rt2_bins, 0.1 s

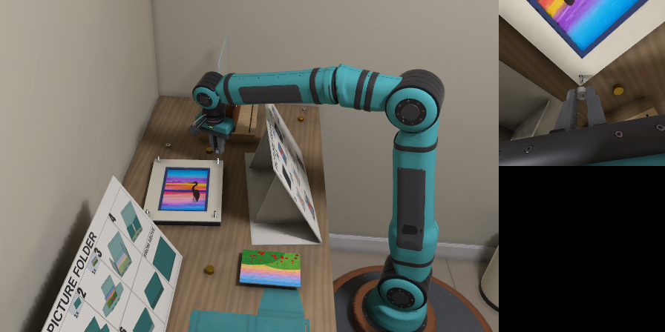R 662 241 85, 6 -16 -99, 93 37 -1, 14. Base. Camera -342 1015 1001, 59 -53 -61, -65 -76 4

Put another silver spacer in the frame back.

0 128 128 126 128 128 128 255 128 128 128
